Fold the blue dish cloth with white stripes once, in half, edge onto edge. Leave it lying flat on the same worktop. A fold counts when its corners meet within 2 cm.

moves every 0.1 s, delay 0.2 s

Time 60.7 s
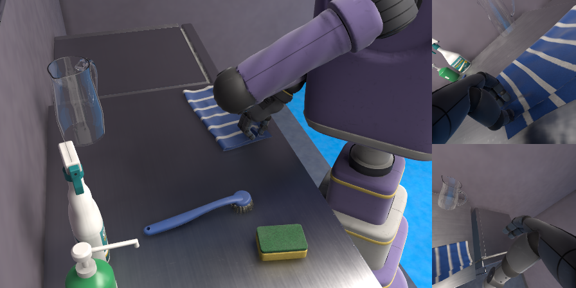C538 R522579541500600500413500549083t517489604i526592607m507592607e581542596 L530680492499600500590501543018t517476605i526443606m507443606e514617442

Lt500504501i500498501m500497501
Lt499509501
Lt498516500
Li500498500
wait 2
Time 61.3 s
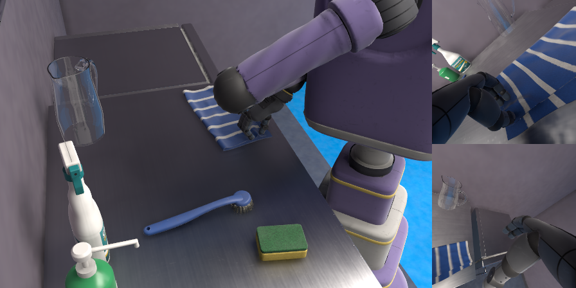C538 R522579541500600500413500549083t517489604i526592607m507592607e581542596 L530680492499600500590501543026t516483605i526442606m507442606e514617442

hold
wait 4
L502497499
L501491499
L500479499e493487501
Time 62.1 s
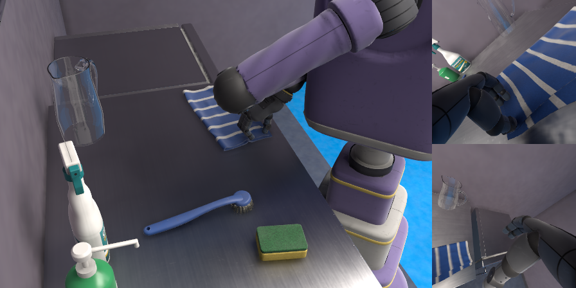C538 R522579541500600500413500549083t517489604i526592607m507592607e581542596 L530680492499600500590501543031t515489605i526442606m507442606e514617442

L497468498500501500500e486474503
L487462492500504500500e485464489
L477461484500506499500e490459470
L471462480500508499500
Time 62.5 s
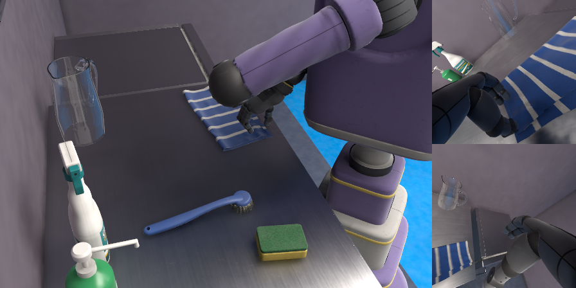C538 R522579541500600500413500549083t517489604i526592607m507592607e581542596 L528670491499600500591501542037t515493605i526440607m507440607e509607440

L468464479500509500500
L467466478500508500500
L467467478500508500500
L466468479500508500500
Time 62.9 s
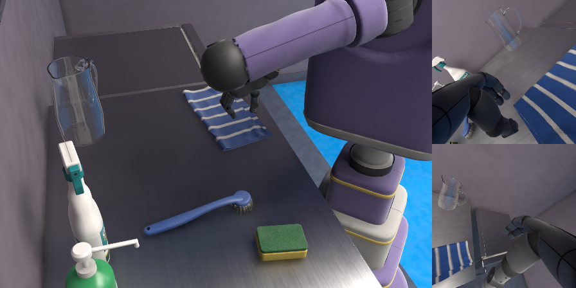C538 R522579541500600500413500549083t517489604i526592607m507592607e581542596 L514654482500600500595500530037t515493605i526440607m507440607e511589419

L465470478500508501500
L463471477500508501500
L463473477499508500500
L469479481499507500500
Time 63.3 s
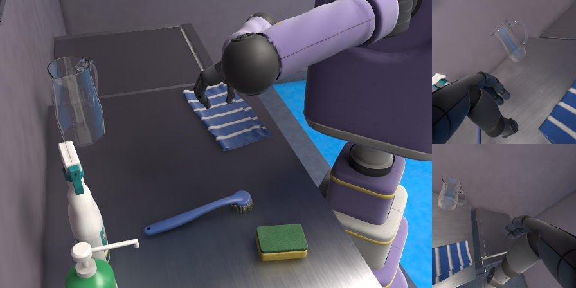C538 R522579541500600500413500549083t517489604i526592607m507592607e581542596 L499641472500600500598500519037t515493605i526440607m507440607e523580400

L478486486500505501500
L489493493
hold
hold
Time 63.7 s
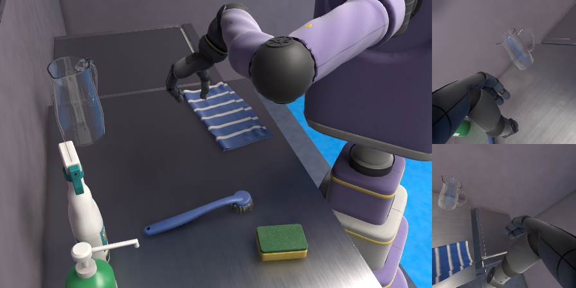C538 R522579541500600500413500549083t517489604i526592607m507592607e581542596 L486634464500600500600500510037t515493605i526440607m507440607e530578393

hold
L502498500
hold
hold
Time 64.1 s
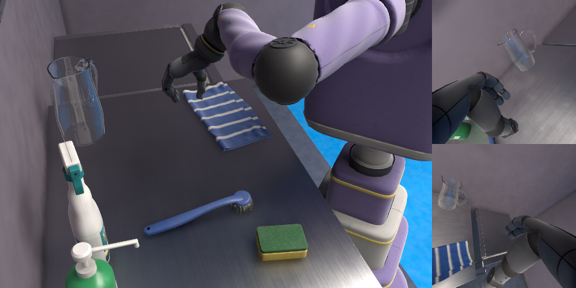C538 R522579541500600500413500549083t517489604i526592607m507592607e581542596 L486633464500600500600500510037t515493605i526440607m507440607e530578393

hold
hold
hold
hold
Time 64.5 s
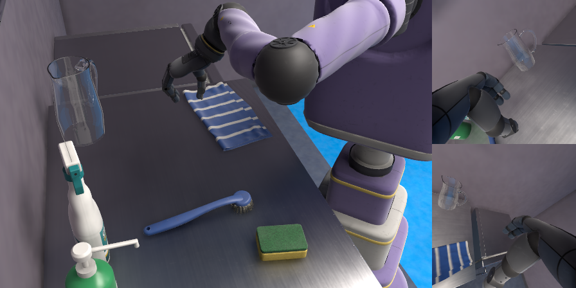C538 R522579541500600500413500549083t517489604i526592607m507592607e581542596 L486633464500600500600500510037t515493605i526440607m507440607e530578393

done
